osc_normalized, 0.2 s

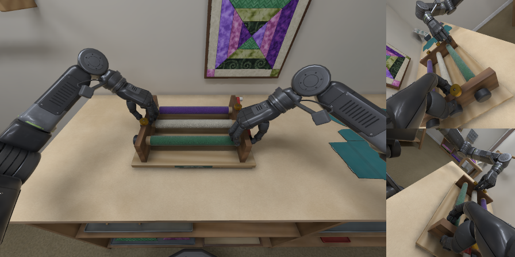R 459 -169 102, 0 0 -100, -2 100 0, 36, tips 15 21 124, 23 72 125, 6 72 125, -10 40 64, -21 39 59. L 554 170 106, 0 -1 -100, -1 100 -1, 11, tips 16 -37 123, 22 -63 127, 6 -63 126, -10 -43 56, -22 -42 50. Base. Head 0 36. Camera 155 -2 460, 71 0 -71, 0 -100 0

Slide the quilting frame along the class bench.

[0.002, -0.003, 0.104, 0.000, 0.000, 0.000, 0.24, 0.000, 0.000, 0.000, 0.000, 0.000, 0.000, 0.000, 0.000, 0.000, 0.000, 0.000, 0.000, 0.000, 0.000, 0.000, 0.000, 0.000, 0.000, 0.000, 0.000, 0.000, 0.99, 0.000, 0.000, 0.000, 0.000, 0.000, 0.000, 0.000, 0.000, 0.000, 0.000, 0.000, 0.000, 0.000, 0.000, 0.000, 0.000, 0.000, 0.000, 0.000, 0.000]
